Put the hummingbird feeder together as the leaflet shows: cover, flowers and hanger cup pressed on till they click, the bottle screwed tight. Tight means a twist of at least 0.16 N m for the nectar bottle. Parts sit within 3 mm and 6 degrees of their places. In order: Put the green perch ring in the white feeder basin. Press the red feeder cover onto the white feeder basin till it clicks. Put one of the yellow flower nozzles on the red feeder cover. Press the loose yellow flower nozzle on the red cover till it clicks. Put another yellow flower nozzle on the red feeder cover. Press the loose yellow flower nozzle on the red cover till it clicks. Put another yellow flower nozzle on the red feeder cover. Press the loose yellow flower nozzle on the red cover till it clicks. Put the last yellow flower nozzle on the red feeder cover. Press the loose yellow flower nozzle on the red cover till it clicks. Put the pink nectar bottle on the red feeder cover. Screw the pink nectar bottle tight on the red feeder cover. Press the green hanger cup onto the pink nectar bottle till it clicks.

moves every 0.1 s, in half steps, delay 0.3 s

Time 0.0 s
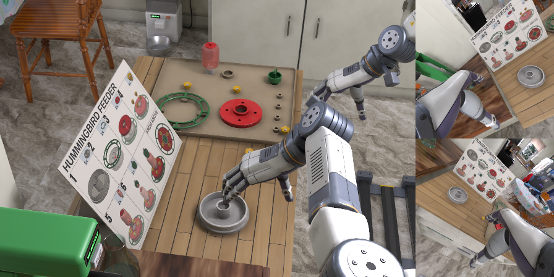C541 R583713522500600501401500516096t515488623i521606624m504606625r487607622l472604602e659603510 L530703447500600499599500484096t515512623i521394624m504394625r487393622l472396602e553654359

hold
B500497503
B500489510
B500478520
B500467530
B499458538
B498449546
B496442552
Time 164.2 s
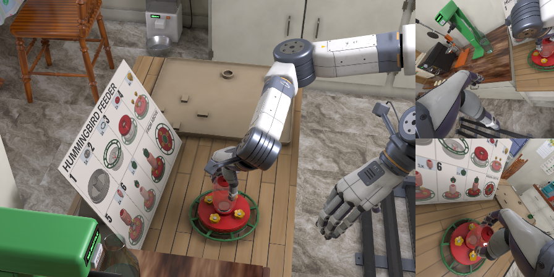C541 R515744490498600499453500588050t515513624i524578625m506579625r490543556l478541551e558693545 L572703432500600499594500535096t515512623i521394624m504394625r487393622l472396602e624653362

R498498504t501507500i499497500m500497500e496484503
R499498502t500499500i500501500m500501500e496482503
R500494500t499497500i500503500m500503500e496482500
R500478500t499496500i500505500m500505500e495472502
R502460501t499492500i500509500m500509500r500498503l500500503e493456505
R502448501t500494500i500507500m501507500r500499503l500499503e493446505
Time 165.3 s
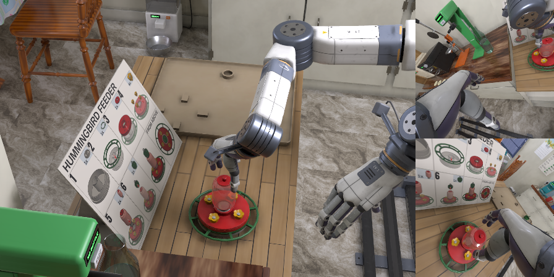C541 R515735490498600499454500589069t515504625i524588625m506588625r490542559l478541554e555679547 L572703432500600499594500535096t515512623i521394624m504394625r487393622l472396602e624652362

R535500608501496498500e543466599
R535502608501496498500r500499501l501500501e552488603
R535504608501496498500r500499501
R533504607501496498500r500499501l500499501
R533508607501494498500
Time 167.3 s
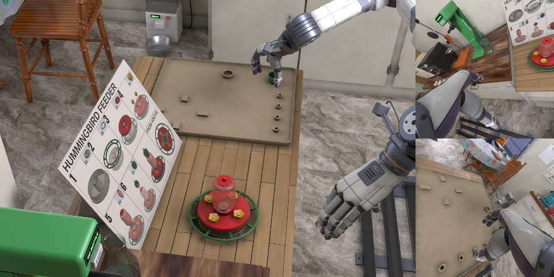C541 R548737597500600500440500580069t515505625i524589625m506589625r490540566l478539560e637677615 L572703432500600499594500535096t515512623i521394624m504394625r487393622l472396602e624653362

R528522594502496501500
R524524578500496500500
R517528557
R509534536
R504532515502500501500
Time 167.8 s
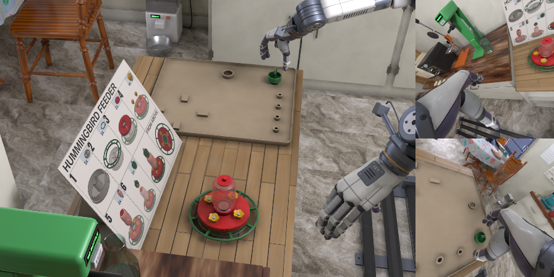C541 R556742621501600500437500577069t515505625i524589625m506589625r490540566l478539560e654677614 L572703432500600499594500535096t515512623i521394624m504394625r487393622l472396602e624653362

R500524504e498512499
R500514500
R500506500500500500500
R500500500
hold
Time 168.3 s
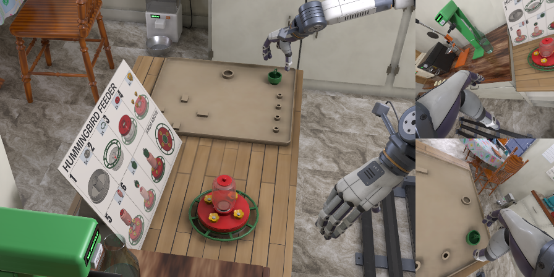C541 R559749632501600501435500576069t515505625i524589625m506589625r490540566l478539560e655678613 L572703432500600499594500535096t515512623i521394624m504394625r487393622l472396602e624652362

hold
hold
R497518501t500504500i500496500m500496500
R495536502
R495548502
R496550503t500503500i499497500m500498500
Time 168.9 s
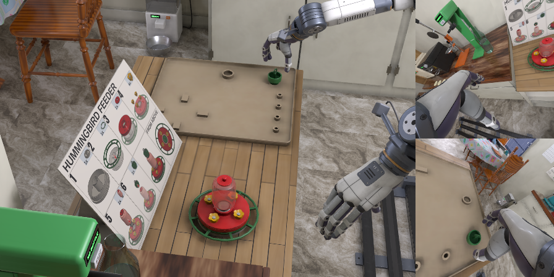C541 R559751632500600501435500576068t515505625i524588625m506589625r490540566l478539560e655678613 L572703432500600499594500535096t515512623i521394624m504394625r487393622l472396602e624652362

R499542502t500501500i500499500m500499500
R500528500t500503500i500498500m500497500
R501514498t500499500i500501500m500500499
Rt500499500m500501500
hold
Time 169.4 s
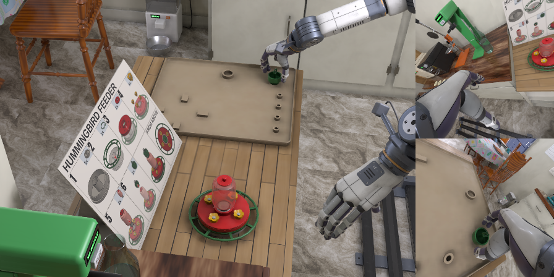C541 R559762633501600501435500576059t515510625i524584625m506584625r490540566l478539560e651680614 L572703432500600499594500535096t515512623i521394624m504394625r487393622l472396602e624652362

hold
Rt500504500i500495500m500495500
hold
Ri500495500m500495500
Rt500504500i500495500m500495500
Rt500504500i500495500m500495500
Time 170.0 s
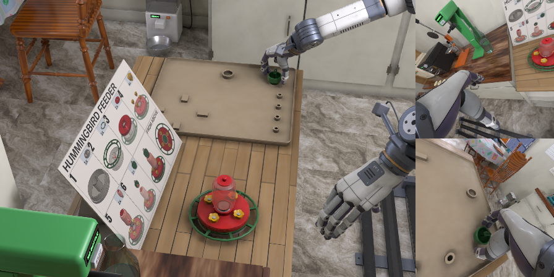C541 R559763633500600501435500576056t515511625i524582625m506582625r490540566l478539560e650681614 L572703432500600499594500535096t515512623i521394624m504394625r487393622l472396602e624652362

Rt500504500i500495500m500495500
Rt500504500i500495500m500495500
Rt500505500i500495500m500495500
Rt500500499i500495500m500495500
Rt500507499i500498500m500497499
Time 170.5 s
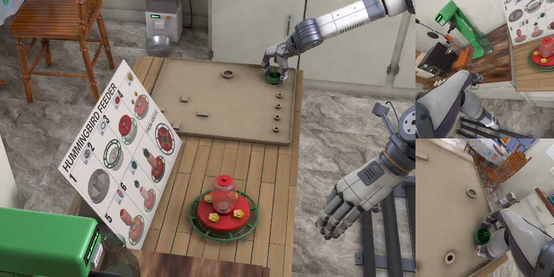C541 R559763633500600501435500576043t515517625i524574625m506574625r490540566l478539560e650681614 L572703432500600499594500535096t515512623i521394624m504394625r487393622l472396602e624652362

Rt501519496i499494498m500493497r500501498l501501498
Rt502531492i499489497m500489495r500500497
Rt503531491i498487496m499487495l501501497
Ri498485496m499485495r500500497
Rr500500497l500500498
Rr500500497l500500498
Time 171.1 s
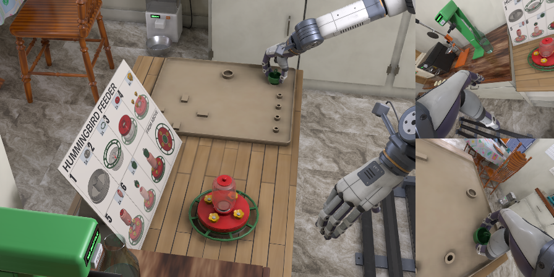C541 R559763633500600501435500576038t515519624i524572625m506572625r490541564l479540558e650681614 L572703432500600499594500535096t515512623i521394624m504394625r487393622l472396602e624652362

Rm500485495r500500497l500500498
R500498500
R498484499r500501497l500501498
R497468492e512498499
R491462469500498500500e507500499
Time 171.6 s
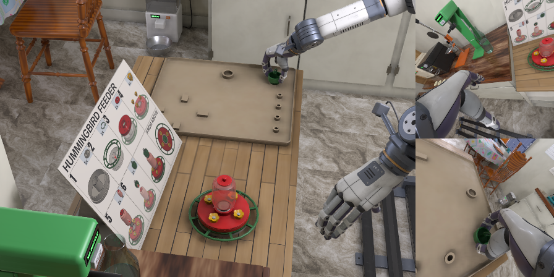C541 R559763633500600501435500576037t515520624i524572625m506572625r490540560l479540555e650681614 L572703432500600499594500535096t515512623i521394624m504394625r487393622l472396602e624652362

R483462443500496500500r499501499l500501498e496502500
R475464419500496500500
R471466404500496500500
R469464394500496500500t502529491r500501499
R469466394500496500500
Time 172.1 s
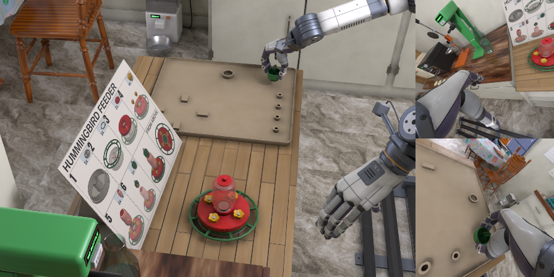C541 R557756626500600501434500575037t516520624i524572625m506572625r490541557l478541552e651680614 L572703432500600499594500535096t515512623i521394624m504394625r487393622l472396602e624652362

R469466394498494499500e439498502
R468468396e433498501
R466468395498496499500e421494498
R464470394500494500500e412488493
R466468395500494500500e407486486
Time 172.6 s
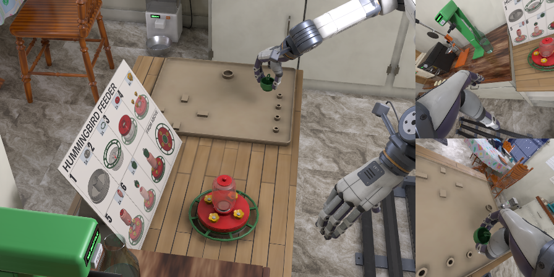C541 R549747600500600501432499573037t515520624i524572625m506572625r490542556l478542551e640679615 L572703432500600499594500535096t515512623i521394624m504394625r487393622l472396602e624652362

R469468394500496500500e401484479
R469468394500496500500
R469468394500494500500
R468470396
R466470395498496499500
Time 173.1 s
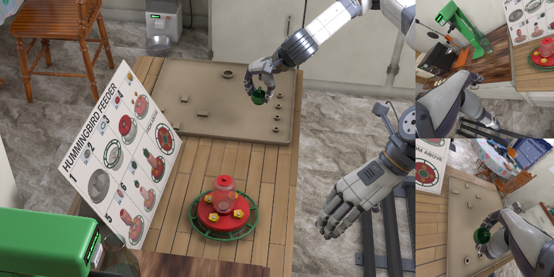C541 R540738572499600501429499570037t515520624i524572625m506572625r490542556l478542551e617676612 L572703432500600499594500535096t515512623i521394624m504394625r487393622l472396602e624652362

R467472393498496499500
R469470394500494500500
R468470391500494500500
R466470395500496500500e418466416
R467474393500496500500e426468413
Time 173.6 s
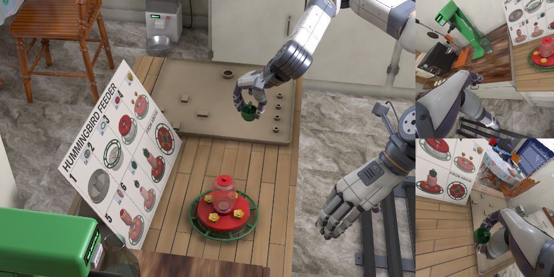C541 R531730545500600500426499567037t515520624i524572625m506572625r490542556l478542551e590669600 L572703432500600499594500535096t515512623i521394624m504394625r487393622l472396602e624652362

R467476393500494500500e433474408
R467480393e441478405
R468482396500496500500
R471490404499496502500
R475500414497496501500
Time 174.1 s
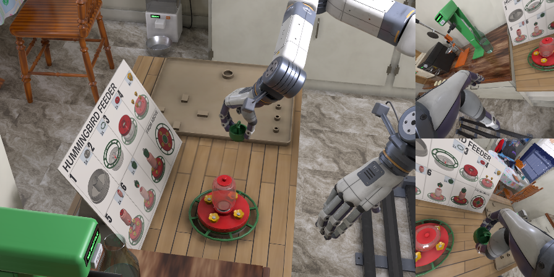C541 R523723516500600501423499564037t515520624i524572625m506572625r490542556l478542551e569661578 L572703432500600499594500535096t515512623i521394624m504394625r487393622l472396602e624653362

R480516439
R487528463500498500500
R494530484500498500500
R498524495
R500514500
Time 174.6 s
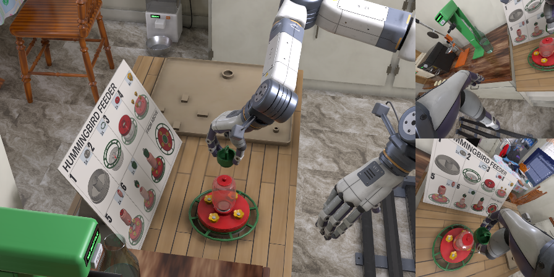C541 R516722493500600500421500561037t515520624i524572625m506572625r490542556l478542551e559659556 L572703432500600499594500535096t515512623i521394624m504394625r487393622l472396602e624653362

R500506500t501529492i498484496r500501500
hold
hold
hold
R500502500
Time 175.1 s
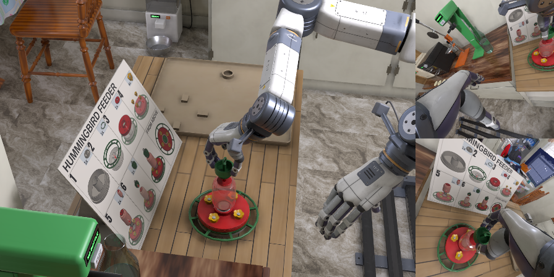C541 R515727490500600500421500561037t515520624i524571625m506572625r490543556l478542551e557662554 L572703432500600499594500535096t515512623i521394624m504394625r487393622l472396602e624653362

R499506497
R499510497
R499512497
R500512500
R500512500t504530492
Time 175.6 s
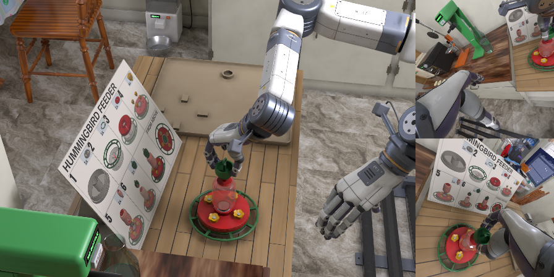C541 R515728490500600500421500561037t514520624i524571625m506572625r490543556l478542551e557662553 L572703432500600499594500535096t515512623i521394624m504394625r487393622l472396602e624653362

R500512500
R500512500
R500512500e499498497
R500512500
R500512500
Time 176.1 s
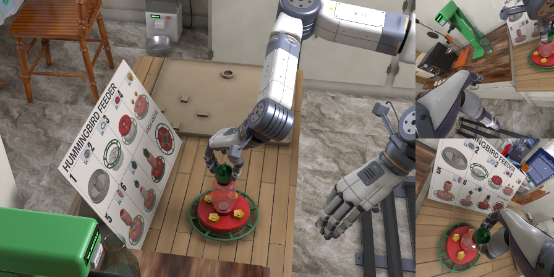C541 R515731490500600500421500561037t514520624i524571625m506571625r490543556l478542551e557664553 L572703432500600499594500535096t515512623i521394624m504394625r487393622l472396602e624653362

R498512499
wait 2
R498506499t504527493i498486497m500487496
R498500499t502513498i499494499m500494499
R498500499t500499500i500501500m500501500
R500496500t500498500i500502500m500502500
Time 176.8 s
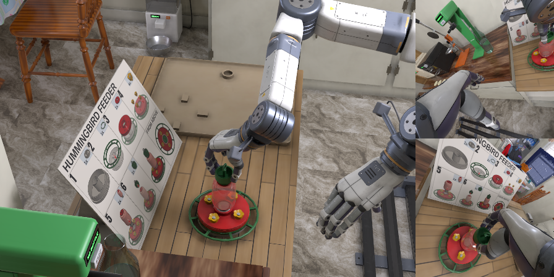C541 R515732490499600500421499561037t514519624i524571625m506571625r490543556l478542551e557664552 L572703433500600499594500535096t515512623i521394624m504394625r487393622l472396602e624652362

R500484500t500496500i500504500m500504500
R500466500t501489500i500513500m500513500r500499502l500499501
R502444501t501486500i500515500m501516500r500500504l501498505
R505432509t501491500m501511500r500499504l500499504
R512446539r500497504l500499503e519474544
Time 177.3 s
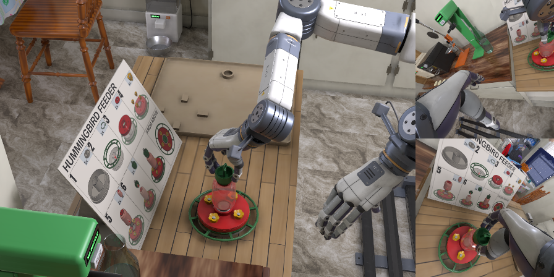C541 R515731490500600500421500561043t514516624i524573625m505574625r490543556l478542551e557663553 L572703432500600499594500535096t515512623i521394624m504394625r487393622l472396602e624652362

R523470573r500497504l501498503e530482572
R528488594t500501500r500499505
R528496598l501499502
R527500591r500500502l500500501
R524498578r500500501l500500501
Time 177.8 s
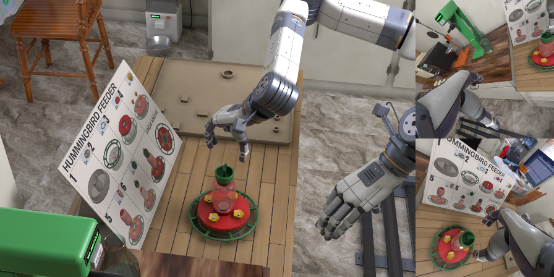C541 R517718497500600500421500561069t515504624i524588625m506589625r490540562l478539556e561658562 L572704432500600500594500535096t515512623i521394624m504394625r487393622l472396602e624653362

R520500565l500501501
R515500552
R511502537l500501501
R508502524
R503500512
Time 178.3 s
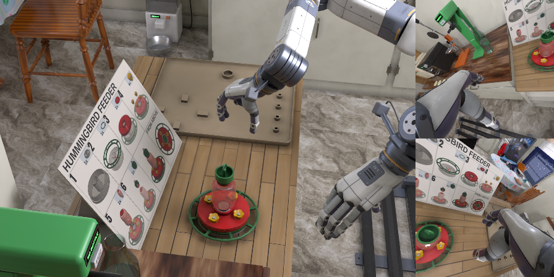C541 R524717518500600500421500561068t515505625i524588625m506589625r490540566l479538558e573660583 L572703433500600499594500535096t515512623i521394624m504394625r487393622l472396602e624653362

hold
hold
hold
hold
hold
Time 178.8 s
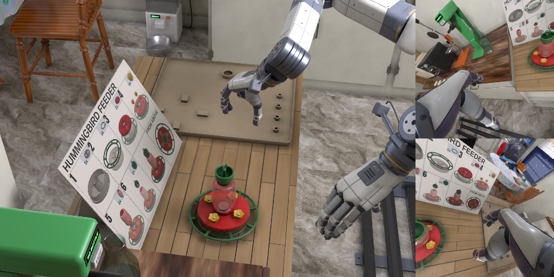C541 R526717526500600500421500561068t515505625i524588625m506589625r490540566l479539559e577662588 L572703432500600499594500535096t515512623i521394624m504394625r487393622l472396602e624653362

hold
hold
hold
hold
hold
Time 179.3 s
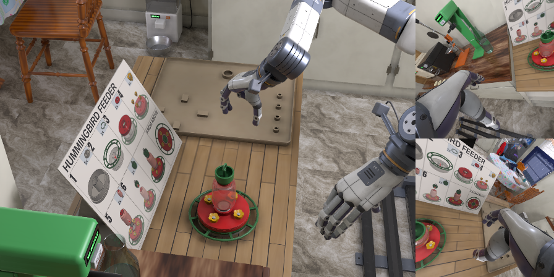C541 R526717526500600500421500561068t515505625i524588625m506589625r490540566l479539559e577662588 L572703432500600499594500535096t515512623i521394624m504394625r487393622l472396602e624653362

hold
hold
hold
hold
hold
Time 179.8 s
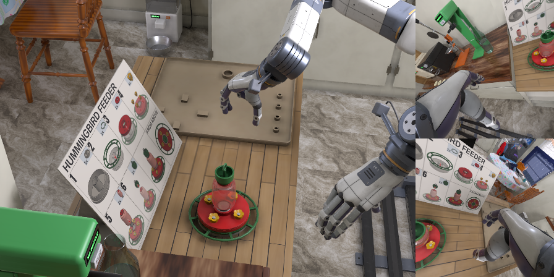C541 R526717526500600500421500561068t515505625i524588625m506589625r490540566l479539559e577662588 L572703432500600499594500535096t515512623i521394624m504394625r487393622l472396602e624653362

done
